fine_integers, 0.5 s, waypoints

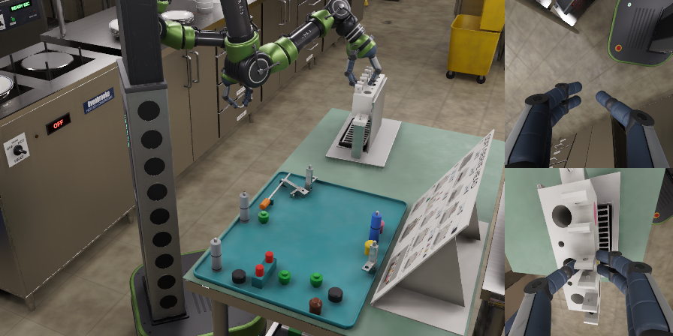R 548 -142 1095, 12 -13 -98, -76 62 -18, 19, tips 0 -18 145, 12 17 147, -12 17 146. L 250 227 910, 19 1 -98, -98 -4 -19, 20, tips 0 19 145, 12 -18 147, -12 -18 147. Base. Camera -266 -1610 1772, 25 82 -51, 96 -29 0
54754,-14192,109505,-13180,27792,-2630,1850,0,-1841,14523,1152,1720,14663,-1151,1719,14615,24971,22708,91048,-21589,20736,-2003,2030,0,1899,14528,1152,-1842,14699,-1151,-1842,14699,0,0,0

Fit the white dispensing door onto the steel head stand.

54737,-14193,109563,-13211,27755,-2662,422,0,362,13491,1151,29,14020,-1152,-54,13914,24944,22670,91070,-21585,20734,-2007,2082,0,2009,14548,1151,-1832,14704,-1152,-1832,14704,-9,-17,-10
